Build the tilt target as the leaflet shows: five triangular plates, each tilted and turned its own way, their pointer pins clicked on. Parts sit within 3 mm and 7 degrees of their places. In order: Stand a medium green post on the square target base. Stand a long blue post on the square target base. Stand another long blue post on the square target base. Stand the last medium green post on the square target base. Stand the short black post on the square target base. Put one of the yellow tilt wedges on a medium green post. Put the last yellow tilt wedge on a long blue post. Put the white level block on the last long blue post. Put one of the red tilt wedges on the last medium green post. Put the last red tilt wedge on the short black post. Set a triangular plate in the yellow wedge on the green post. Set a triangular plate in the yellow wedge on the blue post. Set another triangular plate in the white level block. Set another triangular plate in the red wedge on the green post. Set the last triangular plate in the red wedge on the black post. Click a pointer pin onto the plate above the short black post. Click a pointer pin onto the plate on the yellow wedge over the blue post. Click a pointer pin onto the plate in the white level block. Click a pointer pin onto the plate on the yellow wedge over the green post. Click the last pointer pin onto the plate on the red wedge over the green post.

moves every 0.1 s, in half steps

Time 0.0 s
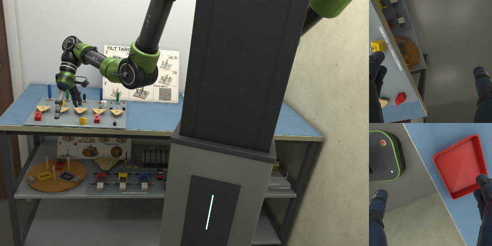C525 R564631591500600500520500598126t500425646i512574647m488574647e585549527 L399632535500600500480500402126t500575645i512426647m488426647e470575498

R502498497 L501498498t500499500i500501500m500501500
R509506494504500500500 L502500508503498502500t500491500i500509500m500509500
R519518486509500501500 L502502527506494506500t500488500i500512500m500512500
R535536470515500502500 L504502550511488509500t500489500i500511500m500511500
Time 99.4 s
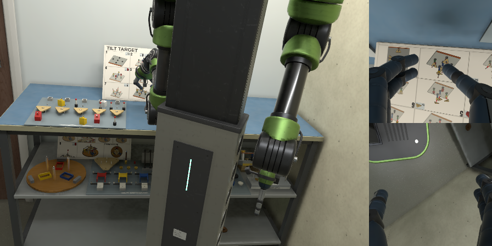C525 R598688500507598519535479591126t500425646i512574647m488574647e571600430 L464637641507582557401510498036t500527646i512474647m488474647e490623531

L367506482500452493500
L366506479495454492500
L368504480493454493500
L369504478491454492500
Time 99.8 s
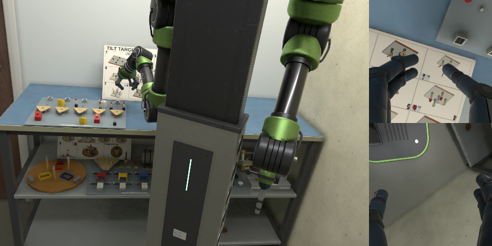C525 R598688499507598519535479591126t500425646i512574647m488574647e571600430 L438639637494583556407516467036t500527646i512474647m488474647e487623537

L372504478488454492500
L376504475486456489500
L379504475484456488500
L382504472483456486500
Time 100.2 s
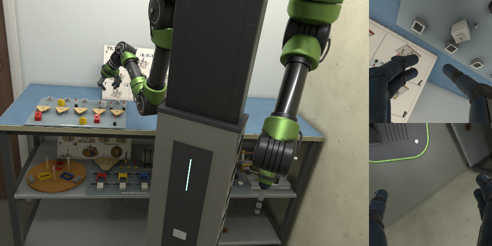C525 R598688500507598519535479591126t500425646i512574647m488574647e571600430 L415640633487588546421518442036t500527646i512474647m488474647e479621547

L383504471481458488500
L389504470480460487500
L392504469479460484500
L396504467479460484500
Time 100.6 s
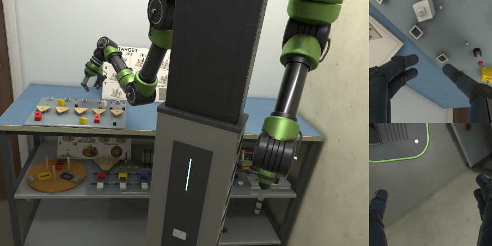C525 R597688500507598519535479591126t500425646i512574647m488574647e571600430 L398641628485593534437517425036t500527646i512474647m488474647e467615558

L397504465477460483500
L396504462476462482500
L394504458476466482500
L396506455473472483500
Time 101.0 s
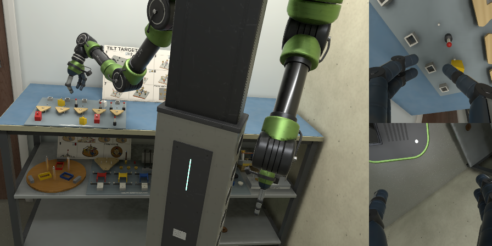C525 R597688500507598519535479591126t500425646i512574647m488574647e571600430 L377643620491598515460510409036t500527646i512474647m488474647e451605568

L404510453473478483500
L426512460476486485500
L449512468481492488500
L474508481
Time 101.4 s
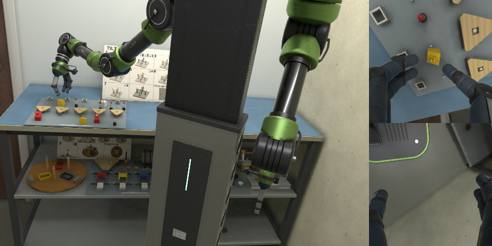C525 R597688500507598519535479591126t500425646i512574647m488574647e571600430 L364646613500600501468501405036t500527646i512474647m488474647e437592573

hold
hold
hold
hold
hold
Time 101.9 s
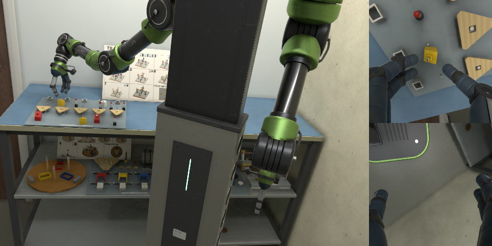C525 R597688500507598519535479591126t500425646i512574647m488574647e571600430 L363646613500600500468500405036t500527646i512474647m488474647e435590574

hold
L506498499
hold
hold
hold
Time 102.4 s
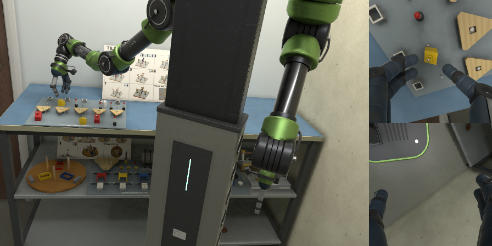C525 R597688500507598519535479591126t500425646i512574647m488574647e571600430 L364646613500600500468500405036t500527646i512474647m488474647e436591574

hold
L501516498
L501536498
L504554498
L503558499
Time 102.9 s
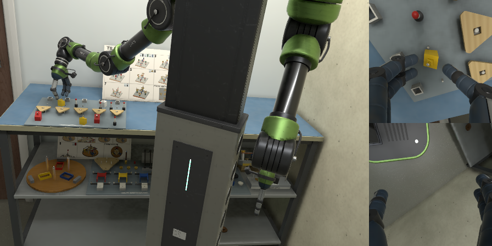C525 R597688500507598519535479591126t500425646i512574647m488574647e571600430 L364650613500600500468500405036t500527646i512474647m488474647e436591574

L503548499
L501530498500500500500
L501514498
hold
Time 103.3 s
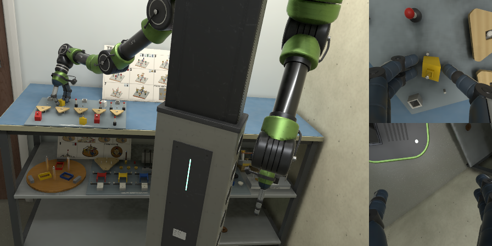C525 R597688500507598519535479591126t500425646i512574647m488574647e571600430 L364658613500600500468500405036t500527646i512474647m488474647e435590574

hold
Lt500495500i500504500m500505500
Lt500494500i500505500m500506500
Lt500494500i500505500
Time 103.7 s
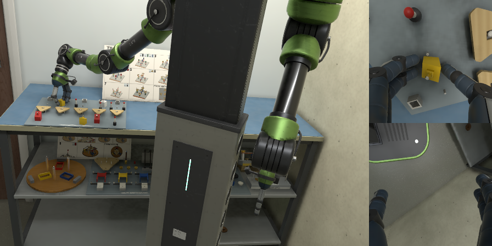C525 R597688500507598519535479591126t500425646i512574647m488574647e571600430 L364658613500600500468500405030t500523646i512477647m488477647e435590574

Lt500494500i500505500m500506500
Lt500494500i500505500m500506500
Lt500494500i500505500m500506500
Lt500498499i500501499m500502499
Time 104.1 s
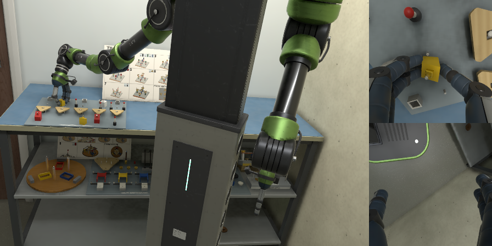C525 R597688500507598519535479591126t500425646i512574647m488574647e571600430 L364658613500600500468500405021t500519647i512481647m488481648e435590574

Lt500494497i500504498m500505498
Lt500489495i500507497m500508496
Lt500487494i500510497m500510496
Lt500488495
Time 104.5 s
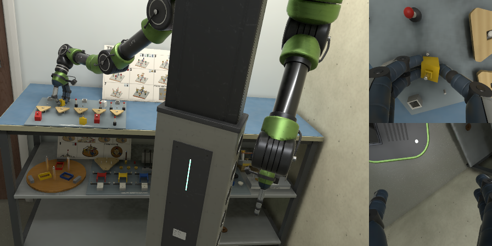C525 R597688500507598519535479591126t500425646i512574647m488574647e571600430 L364658613500600500468500405019t500517645i512481646m488481647e435590574

Lm500510497
Lt500489496
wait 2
L501488498
L501478498502500504500
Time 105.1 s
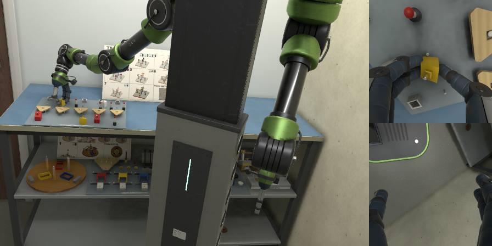C525 R597688500507598519535479591126t500425646i512574647m488574647e571600430 L364658613500600500468500405019t500517645i512481646m488481647e435590574

L503474499508500510500
L506476499513500517500
L510470499519498526500
L512462500523498534500
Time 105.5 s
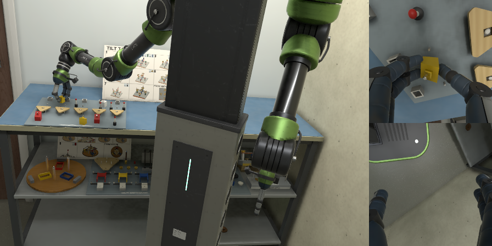C525 R597688500508598519535479591126t500425646i512574647m488574647e571600430 L364654613491599507468503405019t500517645i512481646m488481647e441597570

L518454505527496536500
L526452512530494535500
L536452518532490532500
L544456524534488531500
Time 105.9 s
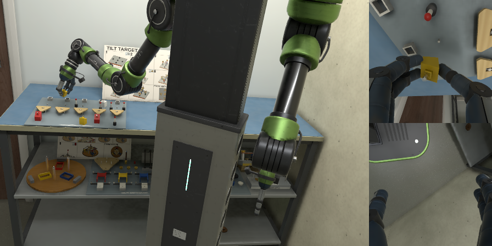C525 R597688500508598519535479591126t500425646i512574647m488574647e571600430 L367645615469593522470513405019t500517645i512481646m488481647e452608562

L551462528538486526500
L559466530539484520500
L565472532541482514500
L568476531541480510500
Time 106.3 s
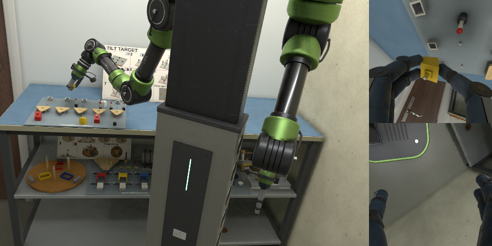C525 R597688500508598519535479591126t500425646i512574647m488574647e571600430 L377639621454580539476531408019t500517645i512481646m488481647e463615556

L572480532543482504500
L576482534543482499500
L581484533544484495500
L586486533542484489500
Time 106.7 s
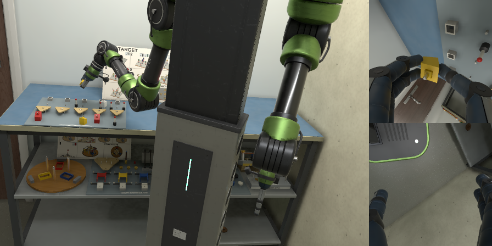C525 R597688500508598519535479591126t500425646i512574647m488574647e571600430 L389636628448567552486554417019t500517645i512481646m488481647e472619551

L587488532541486484500
L588490533540486478500t500490497m500511496
L589492531538488474500
L592494530537488471500
